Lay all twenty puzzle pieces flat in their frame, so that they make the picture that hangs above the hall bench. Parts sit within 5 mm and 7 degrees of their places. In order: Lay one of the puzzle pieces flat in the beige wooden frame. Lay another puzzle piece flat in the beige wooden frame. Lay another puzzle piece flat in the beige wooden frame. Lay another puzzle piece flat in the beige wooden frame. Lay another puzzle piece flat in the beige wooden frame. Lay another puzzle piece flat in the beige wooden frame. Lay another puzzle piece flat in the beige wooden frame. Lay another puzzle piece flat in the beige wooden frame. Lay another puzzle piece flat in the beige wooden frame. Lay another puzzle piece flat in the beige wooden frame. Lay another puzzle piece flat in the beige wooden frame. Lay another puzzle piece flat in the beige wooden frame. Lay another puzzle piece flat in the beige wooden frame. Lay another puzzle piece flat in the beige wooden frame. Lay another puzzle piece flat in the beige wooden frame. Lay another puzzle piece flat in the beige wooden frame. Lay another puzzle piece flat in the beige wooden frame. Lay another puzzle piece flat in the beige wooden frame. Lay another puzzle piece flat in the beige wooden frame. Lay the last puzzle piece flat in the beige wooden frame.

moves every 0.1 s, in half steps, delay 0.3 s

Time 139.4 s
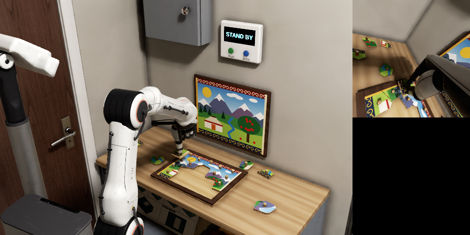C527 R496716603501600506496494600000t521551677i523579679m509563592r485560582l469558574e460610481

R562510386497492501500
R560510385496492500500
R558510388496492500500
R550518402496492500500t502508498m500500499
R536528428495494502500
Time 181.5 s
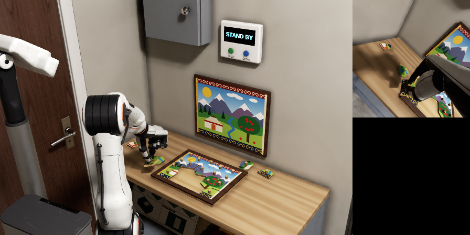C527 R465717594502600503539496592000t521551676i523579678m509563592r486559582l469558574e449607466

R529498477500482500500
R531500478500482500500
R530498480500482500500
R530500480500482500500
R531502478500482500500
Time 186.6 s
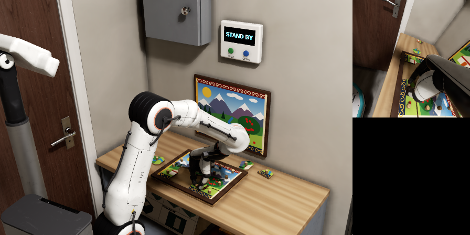C527 R509730564484598492446498584007t521546676i522585678m510563593r486559584l469558575e477615485

R462466543502504497500r500500503l500500503
R450476564505506496500m499500503r500500503l500500502
R446484573506506494500m500500503l501501502
R445488574506508494500m500501503l501501502
R441488577507508495500
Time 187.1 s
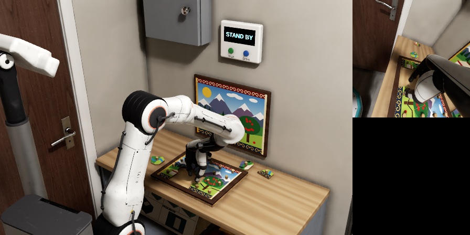C527 R503722572486599493449499586009t521544676i522589678m509560601r486557592l470554581e471613484

R441490577508508493500m500502502l500501502
R441494577508508493500
R439500576508508493500l500500501
R442506575508506493500
R442508575507506495500m500500501
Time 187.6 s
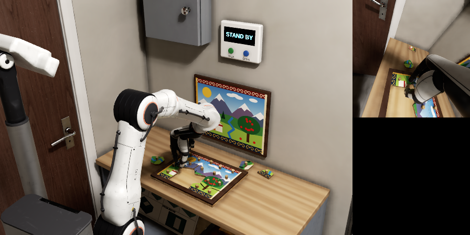C527 R488719593491600497454498589010t521544676i522589678m509561604r486557594l470556584e465613488

R442510575506508494500
R444512572507508492500
R454512554507506495500
R469512535506504497500
R484514516
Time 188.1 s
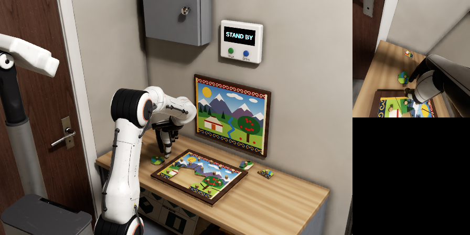C527 R473721615497600501460498592010t521544676i522589678m509561606r486557594l470555585e461616497

R496516503
R501512498
hold
hold
hold
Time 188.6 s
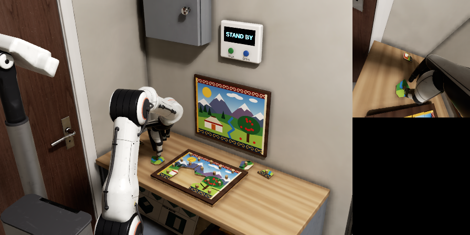C527 R467726622499600503462497593010t521544676i522589678m509561606r486557594l470555585e460617500

hold
hold
R502496497
hold
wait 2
R500512496
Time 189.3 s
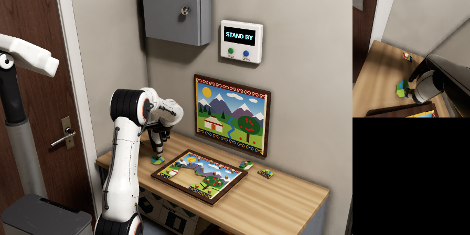C527 R467726622499600504462496593010t521544676i522589678m509561606r486557594l470555585e460617500

R498526495t500502500i500497500
R498528495t500504500i500495500
R497520496i500495500
R499512497t500504500i500495500
R501506498t500503500i501495500
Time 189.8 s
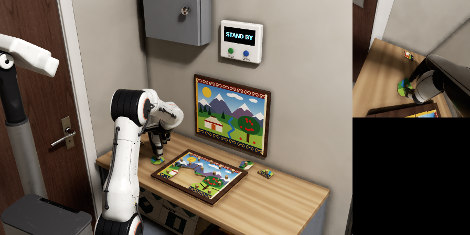C527 R467730621499600503462497592007t521546676i522587678m509561606r486557594l470555585e461618502

Rt500503500i501494500
Rt500504500i501496500
Rt500504500i500500499
Rt500499500i500497499
Rt500503499i501493498m500500498r500500499l500500499
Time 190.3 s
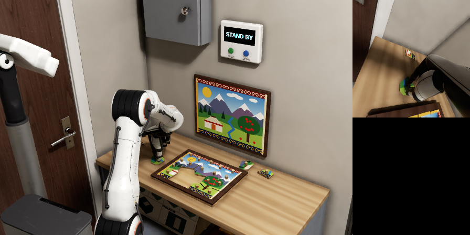C527 R467732621499600504462496593000t522550676i523581679m509561606r486557594l470555585e461619503

Rt500504498i501490498m500499495r500500496l501500496
R499498497i501492498
R499494497t500506498m500500495r500500496l501501496
R501488498m500500495r500500496l501501496
R501482498r500500496
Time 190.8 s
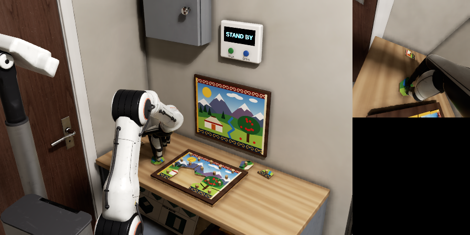C527 R467732621499600504462496593000t521550676i523579678m509561602r486557591l470556582e461619503

R502474497500502500500m500500496r500501496l500501497
R503466495500506500500m500500496r500501496l500501497
R512460486500520500500
R525458475500536500500m500501497r499501497l500501498
R530464466501542498500
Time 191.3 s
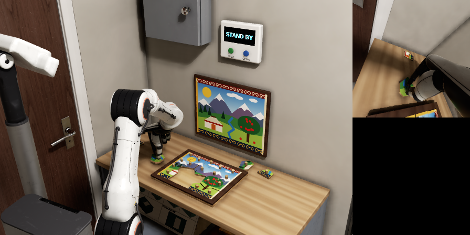C527 R467727621499600504464496593000t521550676i523578678m509561595r486558585l470557576e460617500

R531472465501542498500
R530480466498540499500t501506498m500501499r500502499
R530486466498538499500
R528492470499534497500
R527494472499532497500
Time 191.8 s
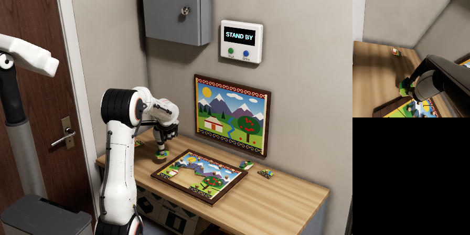C527 R475719613500600504501496600000t521550676i523578678m509563592r486559582l469558574e456611486

R526496473499532497500
R526496473499534497500
R525498472497532498500
R525498472497532498500
R529498468499538497500
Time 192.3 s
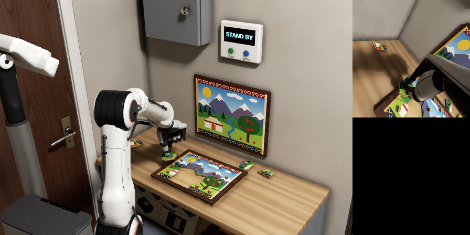C527 R483717606501600504532495594000t521550676i523578678m509563592r486560582l469558574e453609479

R534498464499544497500
R539500460498550499500
R542504457498556499500
R544506454497560496500
R543508451497560496500
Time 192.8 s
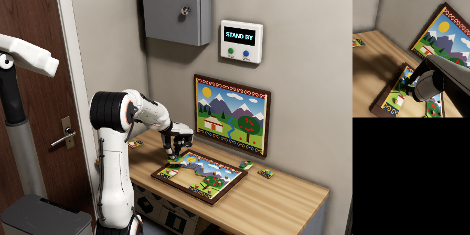C527 R492717597502600503565496575000t521550676i523578678m509563592r486560582l469558574e452608475

R543510451497560498500
R543512451497560498500
R542516454497556498500
R533524466497546498500
R522528478497532498500
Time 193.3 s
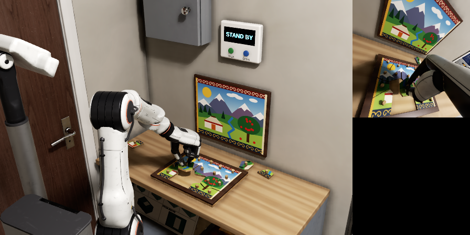C527 R504720583503600502596496528000t521550676i523578678m509563592r486560582l469558574e452609478

R511526488
R505518496498504499500
R501508498
hold
hold
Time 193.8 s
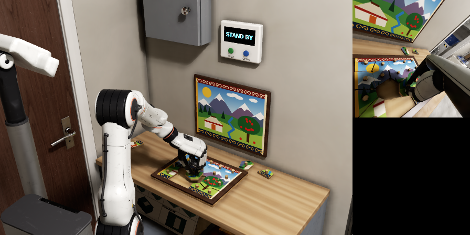C527 R509726578504600500600496504000t521550676i523578678m509563592r486560582l469558574e454611485

hold
R502500497500502500500
R505504496
R505506496500502500500
R502506497
R501508498
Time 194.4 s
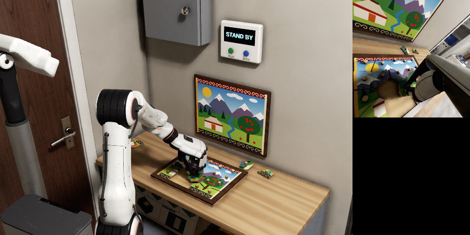C527 R509727577504600499600496503000t521550676i523578678m509563592r486560582l469558574e454611486

R500510500
R503508499
R506504497
R510502494
R510500494
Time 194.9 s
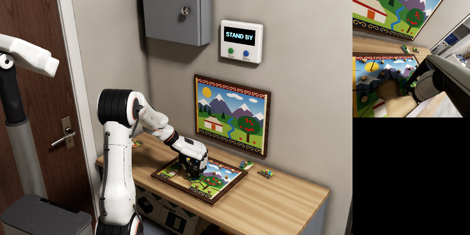C527 R509729578504600499600496503000t521550676i523578678m509563592r486560582l469558574e454611487

R505500496
Rt501505499i500497499
Rt500502500i500499500
Rt499500500i500501500
R501498498t500499500i500502500
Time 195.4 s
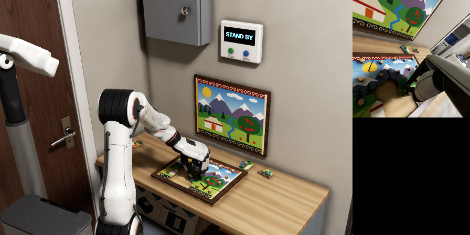C527 R511730577504600499600496503000t522549676i523578678m509563592r486560582l469558574e455611487

Rt500499500i500503500
Rt500498500i499503500
R501496498t500495500i499508500m500499502r500499502l500499502
R502488497t500493500i499508500m500501505l500500504
R504480497t500496500i499507500m500499509r500496505l500499505
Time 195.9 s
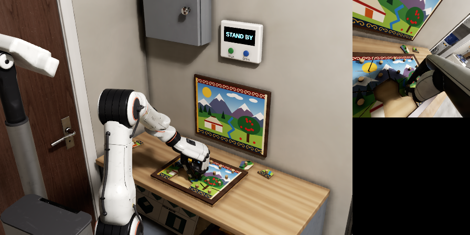C527 R511730577504600499600496503004t521547677i523580678m509563592r486560582l469558574e455611487

R514468499t500501500r500498508l500499504
R531462501503502499500t500503500m499500503
R560466504506506501500m499500503r500501505l500500502
R582474505507506499500m499500503r500500503l501500502
R594480504507506499500m500500503r500500503l501500502
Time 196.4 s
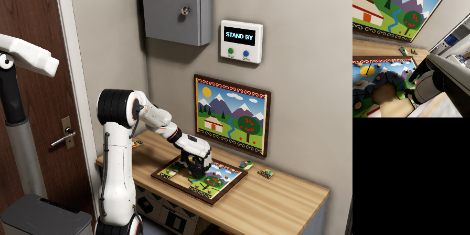C527 R515724577504600500600496502011t521543677i522589678m509562601r486556590l469557580e455611484

R596484505509506500500m500500503l501500502
R600488506510506499500l500499502
R599492507509506496500
R599496507509508496500l500499501
R599500507509508496500
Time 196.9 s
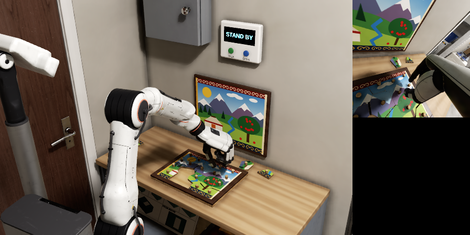C527 R540719579503600507600497496010t521544677i522589678m509562605r486557594l470557583e462612488

R597506506509506496500l501500501
R599510507509506496500
R598514509509508496500
R589514509509508496500
R572514506509506496500
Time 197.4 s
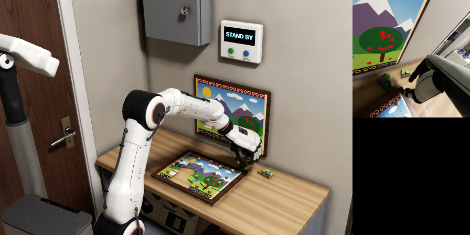C527 R567720582504599514599497490010t521544677i522589678m509562605r486557594l470556584e474618495

R548514504
R523516504504502497500
R506516501
R498510499
hold
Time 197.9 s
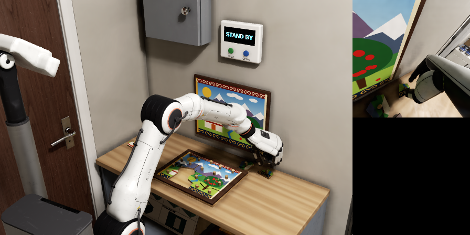C527 R585724584506598519599497486010t521544677i522589678m509562605r486557594l470556585e483624500

hold
R498498499
hold
hold
R498498499
R496498500
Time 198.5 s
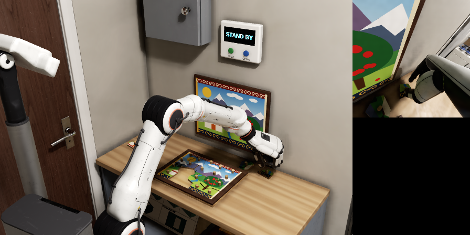C527 R584726584506598519599496485010t521544677i522589678m509562605r486557594l470556585e483625501

hold
hold
hold
R499512497
R497526496t500503500i500497500
R497530496t500505500i500495500
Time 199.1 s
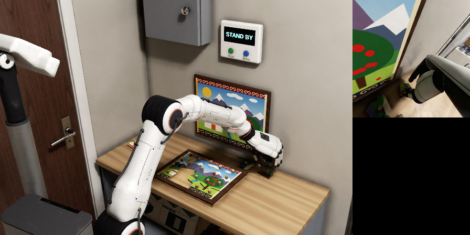C527 R584726584507598519599496485010t521544677i522589678m509562605r486557594l470556585e483625501

R497522498i501495500
R499514497t500505500i501494500
Rt500504500i501495500
R499502497t500504500i500495500
R498502499t500505500i500499500
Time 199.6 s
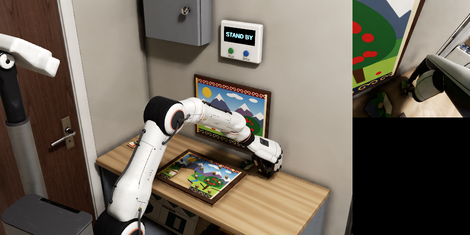C527 R584732584506598519599496485003t521549677i523583678m509562605r486557594l470556585e484626502

Rt500502500
Rt500503499i501494498m500500499r500500499l500500499
Rt500505498i501490497m500499495r500500496l500500496
Rl501500496
R499498497t500506498m500500495r500500496l501501496
R499496497m500500495r500500496l501501496
R498492499i501493498r500500496
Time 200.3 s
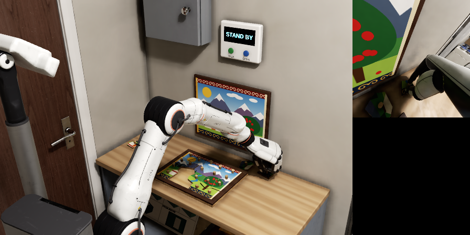C527 R584732584506598519599496485000t522552677i523581678m509562602r486557592l470556582e485626502

R498484499t501505499i501495499m500500496r500501496l500501497
R497472498i501496499m500501497
R490464497m500501499r499502499
R466458495500498500500l500500501
R439458491500494500500
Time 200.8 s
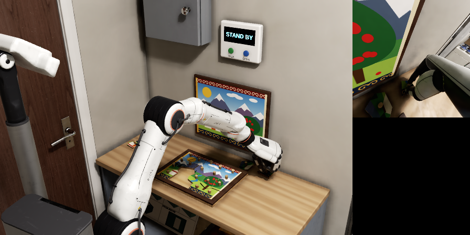C527 R584730584507598519599496485000t521551677i523580679m509562596r487557586l470557577e484625501

R411460487500492500500
R395468483500492500500
R389476481499492502500
R389486481499494502500t500506498i500494498m500499500
R389492481499494502500r500501499l501500499
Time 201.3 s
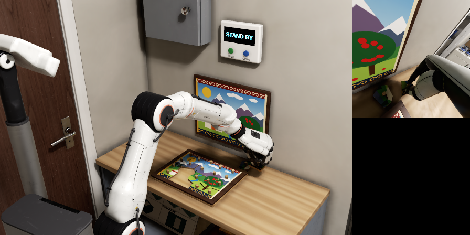C527 R568720582507598520599496489000t522551677i523580679m509563596r486558586l469558577e471616492

R388494479498492503500t501507498i501493498m500500498r500501498
R387500480498490503500m500501497r500501497l500500498
R391506482498492503500
R391510482498492503500m500500498r500501498l500501498
R387512480498492503500
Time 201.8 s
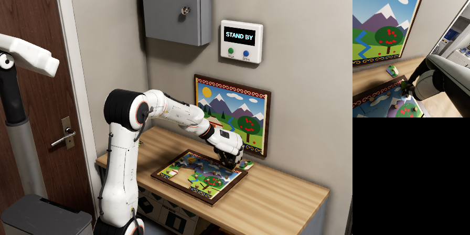C527 R538717577506598520600495496000t521551677i523580679m509563595r486559584l470558576e457609478

R390514480498492503500
R393518482498492503500
R417526485500492504500
R444532489500494504500
R472530493
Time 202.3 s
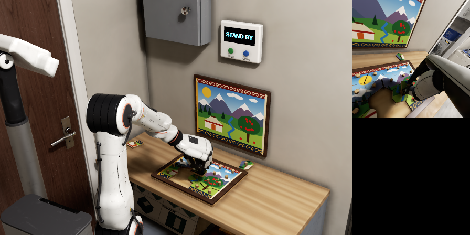C527 R508720572505598520600494503000t522551677i523580679m509563592r486560582l469559574e450607467

R491522495498498503500t501506498i501494498m500500499
R501510498i500495499m500499500
Rt500505499i500496499m500500502r500500501l501499502
Rm500499503r500499502
Rm500500503r500499503l501499502
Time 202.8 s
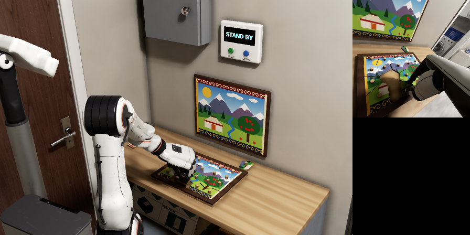C527 R497727570503598520600495506000t522551677i523579679m509563592r486560582l469559574e450607468

Rl501499502
hold
hold
R503500499
hold
hold
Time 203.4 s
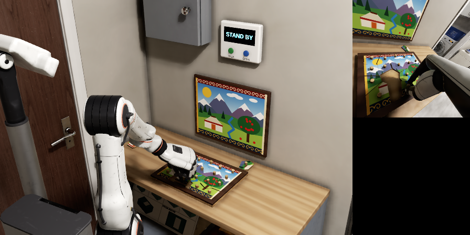C527 R497727570503598520600496506000t521551677i523580679m509563596r486559585l470557578e450607468

hold
R499498497500502500500
R500498496500504500500
R501502498
R501506498
R501508498
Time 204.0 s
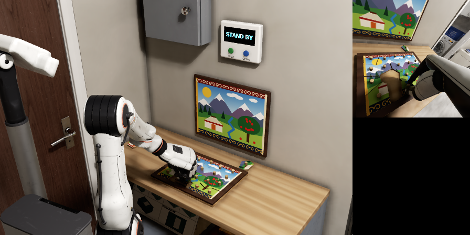C527 R498727570503598520600496505000t521551677i523580679m509563596r486559585l470557578e450607468

R501508498
R502506497
R504504493
R506502490
R506502490
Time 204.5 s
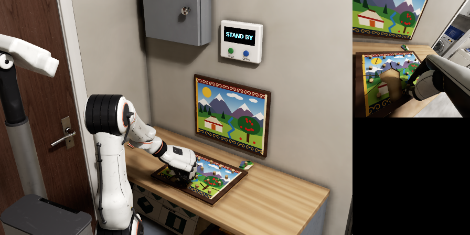C527 R498729570503598520600496505000t521551677i523580679m509563596r486559585l470557578e450608469

R504502493
Rt501504499i501497499m500500501
R501498498t500501500i500499500
Rt500499500i500501500m500500499
Rt500498500m500500499
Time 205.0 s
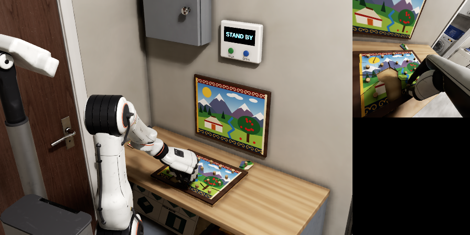C527 R499730568503598520600496505000t521551677i523580679m509563596r486559585l470557578e450607469

Rt500498500i500502500
Rt500498500i499503500
R501496498t500495500i499507500m500500502r500500501l500500501
R501488498t500494499i499507499m500499505r500498504l500499502
R503480499t500497499m500498506r500499506l500499502
